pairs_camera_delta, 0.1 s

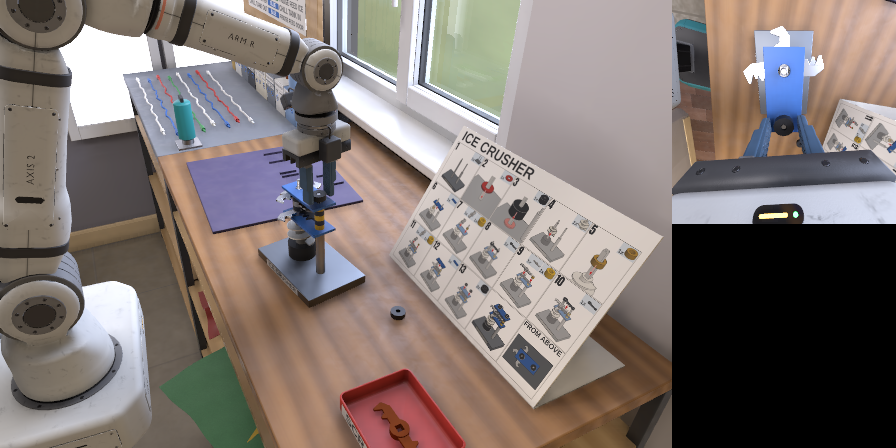R -31 -56 912, 1 84 54, 77 -35 54, 35. Camera 643, 0 -84 -54

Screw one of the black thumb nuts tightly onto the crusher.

position x=+0 y=+1 z=-1 rotation rx=-0.1 ry=-22.7 rz=-14.6
